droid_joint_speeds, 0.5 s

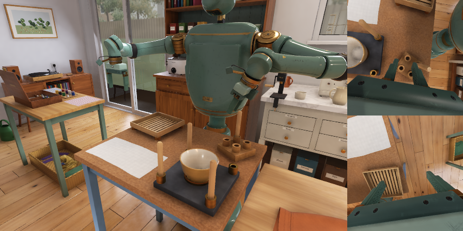R joints 69 69 -59 107 127 -124 79, 422 -383 1089, 0 0 -100, 0 -100 0, 110. L joints 60 68 -61 129 121 -91 -12, 344 212 1061, -3 -41 -91, -100 9 -1, 36. Torso joints 414. Base. Camera 1102 480 1334, -75 -55 -36, -59 81 -1

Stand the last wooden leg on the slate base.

[0.00, 0.00, 0.00, 0.00, 0.00, 0.00, 0.00, 0.00, -0.29, 0.29, -0.03, 0.29, -0.13, 0.20, -0.46, 0.67, 0.000, 0.000, 0.000, 0.000]
